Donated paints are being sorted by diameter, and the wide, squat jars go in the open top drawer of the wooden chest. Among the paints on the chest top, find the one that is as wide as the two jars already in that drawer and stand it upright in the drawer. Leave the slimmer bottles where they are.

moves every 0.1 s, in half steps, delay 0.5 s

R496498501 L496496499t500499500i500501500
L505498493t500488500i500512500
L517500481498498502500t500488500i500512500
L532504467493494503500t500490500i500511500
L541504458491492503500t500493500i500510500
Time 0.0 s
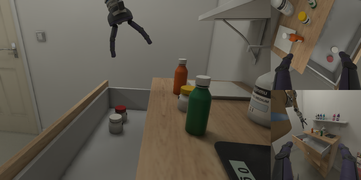C519 R361489251583507555555498416126t500426646i500574647e256496240 L495511400538590478410530469126t500575646i500426647e442399401

L553506448491488505500t500494500i500504500
L560508441489486506500t500495500i500504500e518540511
R496498499 L567510436484484510500t500503500i500505500e516560527
L570508432482482509500t500491501i500523500e520576528
L572508429482480509500t500498500i500501500e528586515
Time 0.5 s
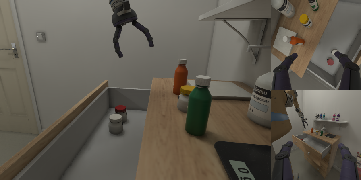C519 R360489251583507555555499416126t500426646i500574647e256496240 L501512395537590476410528466105t500561646i500440647e444401401

L570508428482480509500t500490500i500510500e537588494
L568512434485482508500t500502499i500490499e542584477
L558516443487486506500t500503499e540578466
L548518453491488505500e537580461
L540518466493490503500
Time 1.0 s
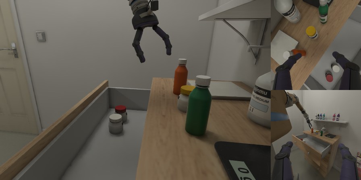C519 R360489251583507555555499416126t500426646i500574647e256496240 L518515379533589469414515451081t500553647i500456647e449414405

L530516477496492501500
L515520482498496502500
L505510485
L497502491500500500500
hold
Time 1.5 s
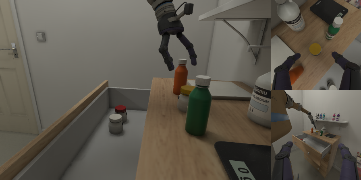C519 R361489251583507555555499416126t500426646i500574647e256496240 L535519363532587463421503439090t500554646i500447647e459436399

hold
hold
hold
L496498501
R498508502e499508496 L496506499e504522490
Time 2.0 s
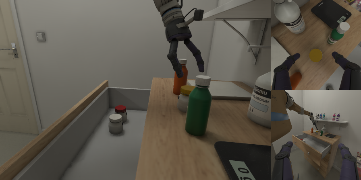C519 R360489251583507555555499416126t500426646i500574647e256496240 L539523359532587461423500437091t500554646i500447646e464449390

R496524501e495518493 L496522499e504540488
R496538499e493530493 L494538501e502552488
R496548499e493534495 L496546501e502554488
R498548500e495536495 L494546501e502552490
R496542501e497536495 L494538499e501548494
R496538501e497536495 L496536501e501546494
R496534501e497536493 L496534501e501544494
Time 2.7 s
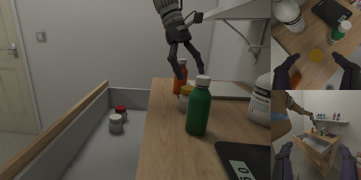C519 R360492251583507555555499416126t500426646i500574647e255498240 L539526359532587461423500437091t500554646i500447646e464453389

R498538500e497538493 L494538501e501546494
R498540500e497536493 L494538499e501546494
R496530499e497534491 L496528499e501542496
R496514501e497524491 L496512501e502530498
Re499510494 L496500501
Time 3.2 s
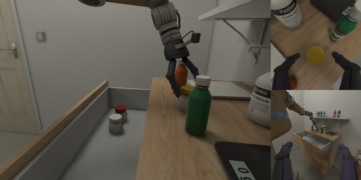C519 R360504251583507555555499416126t500426646i500574647e253507239 L539538359532587461423500437091t500554646i500447646e464466387

hold
hold
hold
Lt500495500i500503500
Lt500484500i500512500
